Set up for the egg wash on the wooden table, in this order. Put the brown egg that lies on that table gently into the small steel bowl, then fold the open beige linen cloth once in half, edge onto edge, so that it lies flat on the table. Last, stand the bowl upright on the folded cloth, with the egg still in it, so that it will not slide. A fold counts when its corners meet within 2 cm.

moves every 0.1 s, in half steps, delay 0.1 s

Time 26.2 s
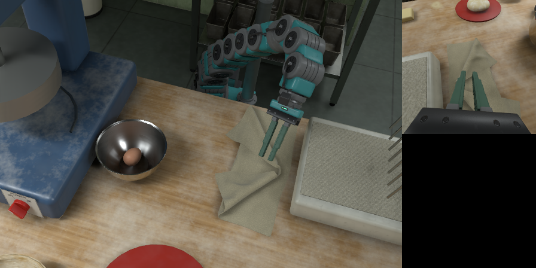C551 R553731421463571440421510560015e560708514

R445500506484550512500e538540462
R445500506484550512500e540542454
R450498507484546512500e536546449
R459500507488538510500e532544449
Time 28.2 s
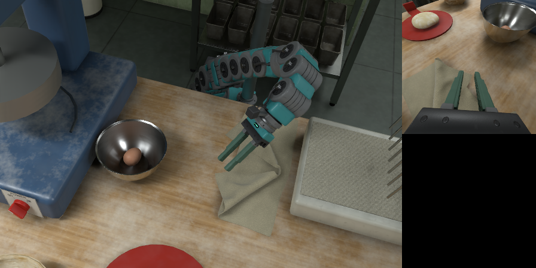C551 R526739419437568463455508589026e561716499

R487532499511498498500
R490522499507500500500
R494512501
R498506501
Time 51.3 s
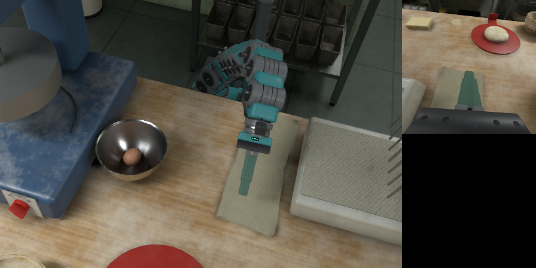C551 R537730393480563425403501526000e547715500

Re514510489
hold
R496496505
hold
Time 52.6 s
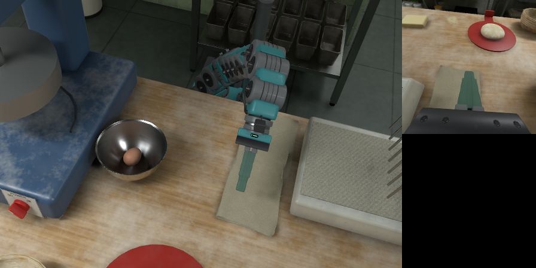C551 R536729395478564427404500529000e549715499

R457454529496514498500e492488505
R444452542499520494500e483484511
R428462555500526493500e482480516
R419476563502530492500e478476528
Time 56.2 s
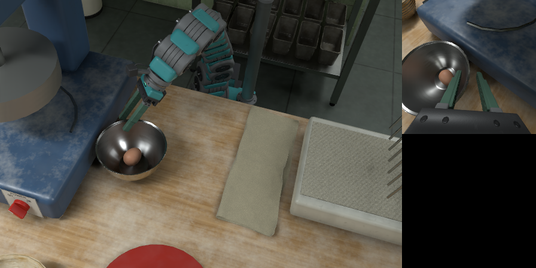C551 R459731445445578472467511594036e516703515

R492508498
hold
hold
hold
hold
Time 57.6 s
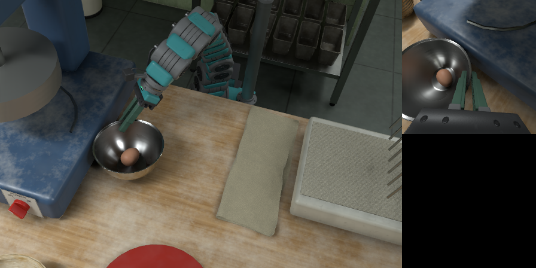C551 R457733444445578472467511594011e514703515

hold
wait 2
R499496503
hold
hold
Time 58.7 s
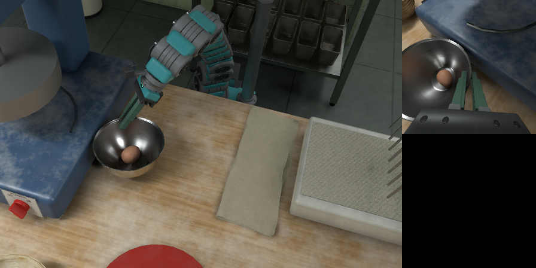C551 R458730444445578471467511594011e516703514

R560472498498490501500e538494504
R577486499500484500500e527480535
R586492498499482498500
R589496496498480497500
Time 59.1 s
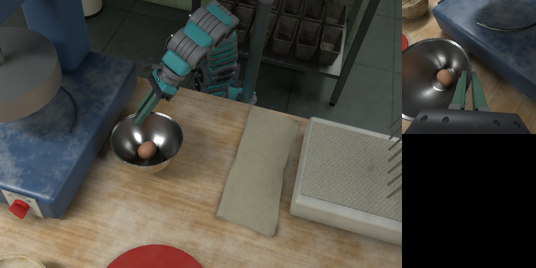C551 R471725443446578468460510591011e524702514

R588498494499480498500
R587498495499482498500
R589498496499482498500
R589498496499480498500
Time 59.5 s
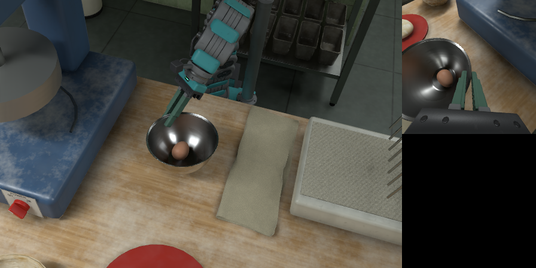C551 R490724442452578460448511584011e529698522

R588496497499480498500
R588496497499480498500
R589498496499482498500
R588498497499482498500
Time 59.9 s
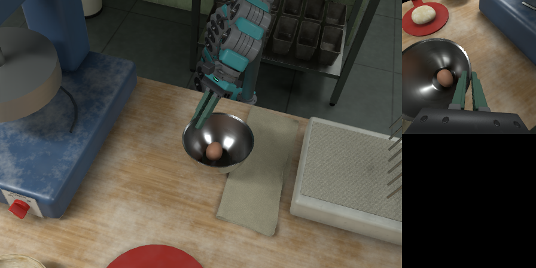C551 R510724440458578453435511576011e536697527

R584496499499482498500
R577500499501484497500
R556510498501488497500
R535522499499492498500
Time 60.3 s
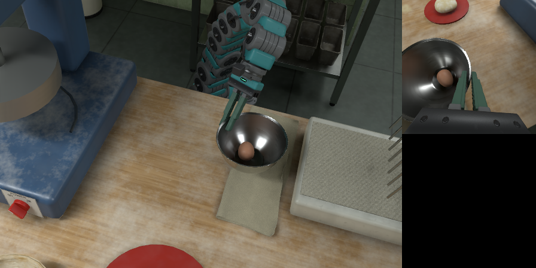C551 R530724439465578449426511567011e543697528

R518526503
R511524503
R504516502
R499512503e487502501
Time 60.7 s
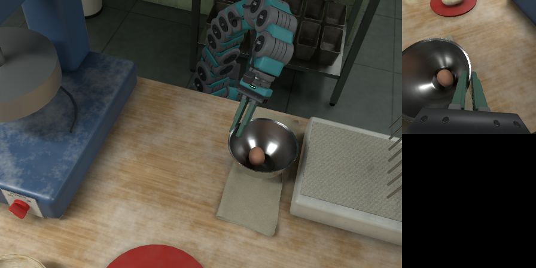C551 R535730439467578447424511564011e543697530

hold
hold
hold
R499498503
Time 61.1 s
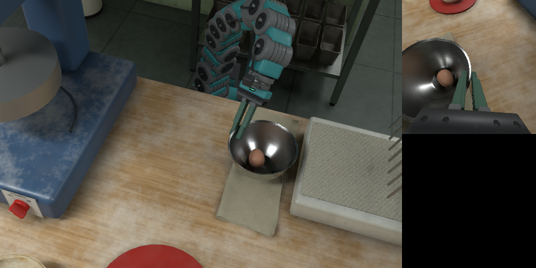C551 R535732439467578447424511564011e541698530

hold
R498500501
R498502501
R499502503
hold
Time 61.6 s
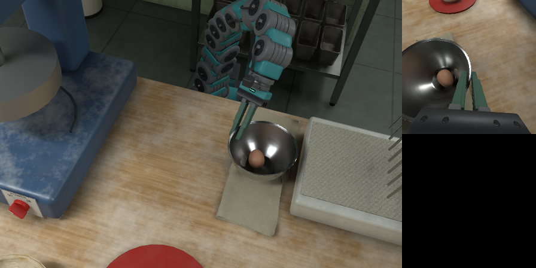C551 R535733439467578447424511564011e541698530

hold
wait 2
R498498501500500500525
hold
hold
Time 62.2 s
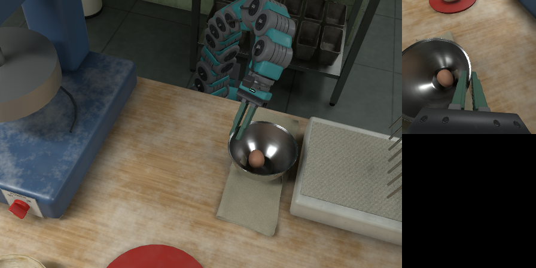C551 R535733439467578447424511564011e541698530

hold
hold
hold
R499496503
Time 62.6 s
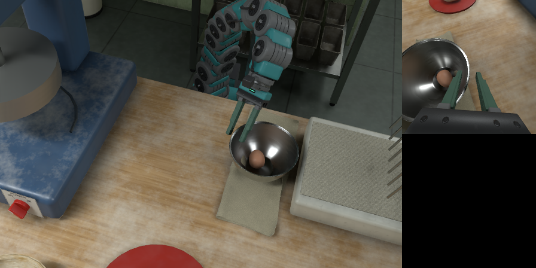C551 R535733439467578447424511564036e541698530

R501490506
R505482511
R509468522
R514456529
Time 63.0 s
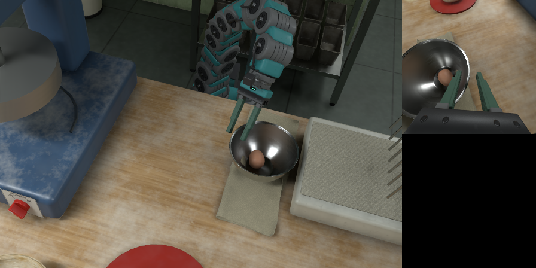C551 R536731440467578447424511564036e542697531

R517448534497500499500
R516444537494500499500
R510438546492502498500
R510434550487500499500
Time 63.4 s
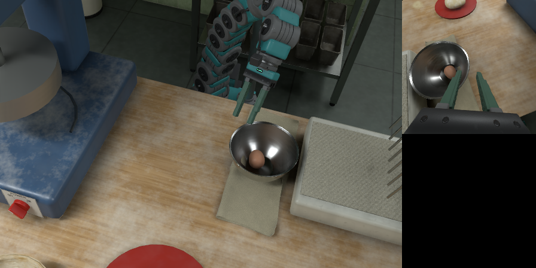C551 R540720447468577446424513564036e546695535

R506438548485500498500
R504448540487500499500
R503464527492500498500
R501478516
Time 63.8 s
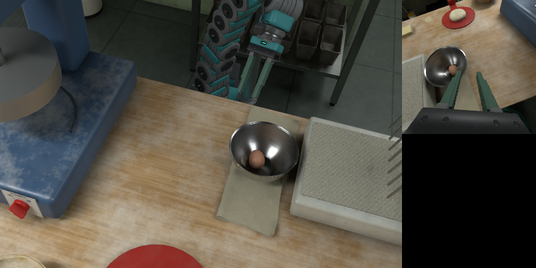C551 R542707457469572438424520562036e546691546

R498490508
hold
hold
hold
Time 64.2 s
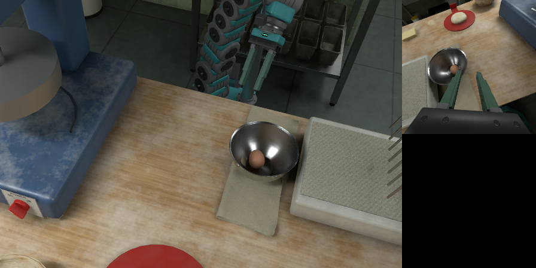C551 R542705459469571437424522562036e547691548

hold
hold
R498500501
hold
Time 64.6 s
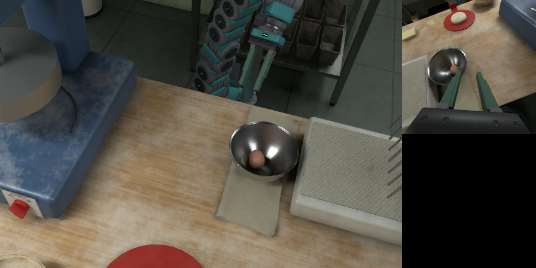C551 R542705459469571437424522562036e547691548

hold
hold
hold
hold
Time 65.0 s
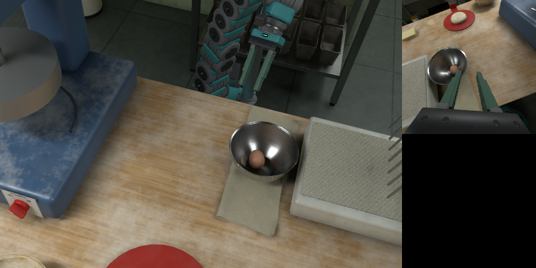C551 R542705459469571437424521562036e547691548

done
